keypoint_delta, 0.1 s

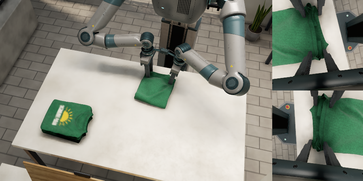R 87 1386 1044, 9 99 -10, -38 -6 -92, 41. L 219 1385 990, -13 99 -1, 37 6 93, 40. Base. Camera 1405, 0 84 55, 100 0 0

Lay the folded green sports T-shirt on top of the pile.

R498502495499499496502500504 L498502495499500496502501504 B500500500
